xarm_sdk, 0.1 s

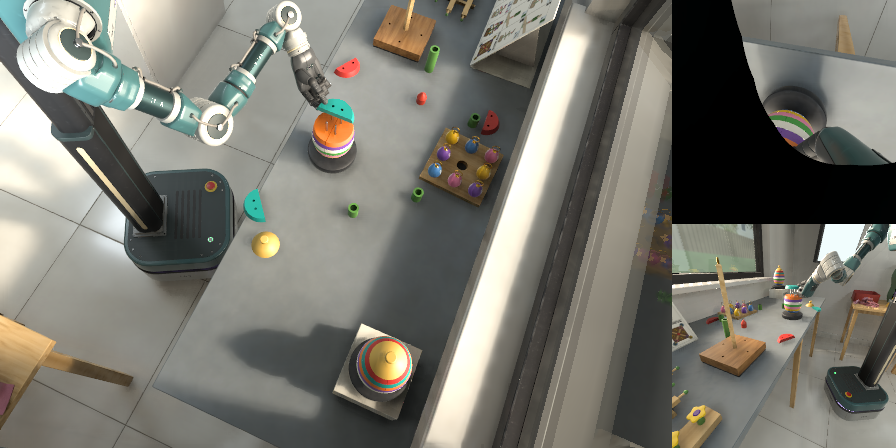R 544 -51 982, 51 -86 -3, 0 3 -100, 8, tips 14 33 124, 23 57 126, 7 57 125, -10 43 56, -22 42 51. Base. Camera 471 -813 2061, 7 37 -93, 100 -8 4
arm.set_servo_cartesian([543.5, -51.2, 982.1, -91.5, 0.8, -149.6])
arm.set_gripper_position(74)
arm.move_thumb(14.4, 33.4, 124.1)
arm.move_index(23.0, 56.5, 125.6)
arm.move_middle(7.1, 57.1, 125.2)
arm.move_ring(-9.9, 43.2, 56.1)
arm.move_little(-21.9, 42.3, 50.9)
base.move(0.0, 0.0, 0.0)

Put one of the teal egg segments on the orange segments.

arm.set_servo_cartesian([543.7, -51.4, 980.2, -91.5, 0.9, -149.6])
arm.set_gripper_position(0)
arm.move_thumb(15.9, 54.2, 116.2)
arm.move_index(21.5, 45.7, 121.1)
arm.move_middle(5.4, 46.2, 120.2)
arm.move_ring(-10.2, 42.6, 55.9)
arm.move_little(-21.5, 42.4, 50.8)
base.move(-0.1, 0.1, 0.0)
